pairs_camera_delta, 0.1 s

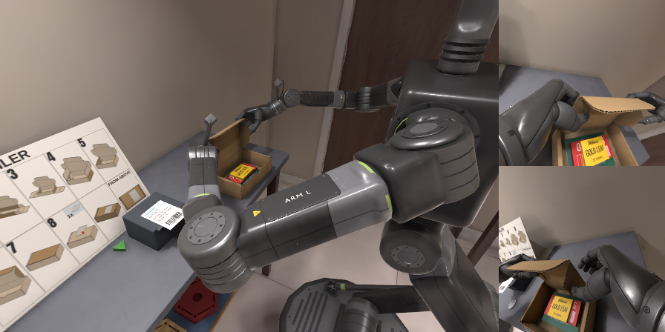R -23 -131 989, -44 82 -36, -86 -26 45, 38, tips 15 20 124, 21 72 125, 4 73 125, -12 73 121, -28 75 109. L -117 -53 875, 44 0 90, 87 24 -43, 2, tips 15 -35 123, 21 -51 125, 3 -52 125, -12 -52 119, -27 -51 108. Base. Camera 1364, 1 -84 -55

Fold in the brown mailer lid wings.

R: position x=-7 y=+6 z=-8 rotation rx=+0.0 ry=+0.1 rz=+0.0 grip=+1 thumb thumb_x=+2 thumb_y=-1 thumb_z=+0 index index_x=+0 index_y=+0 index_z=+0 middle middle_x=+0 middle_y=-1 middle_z=+0 ring ring_x=+0 ring_y=+0 ring_z=+0 little little_x=+0 little_y=+0 little_z=+0 | L: position x=+0 y=+5 z=+2 rotation rx=-0.5 ry=-0.1 rz=-0.2 grip=-2 thumb thumb_x=+0 thumb_y=-29 thumb_z=-13 index index_x=-2 index_y=+20 index_z=-10 middle middle_x=+1 middle_y=+8 middle_z=-4 ring ring_x=+1 ring_y=+3 ring_z=-2 little little_x=+0 little_y=+2 little_z=-1 | base forward=+0 left=+0 turn_left=+0.0
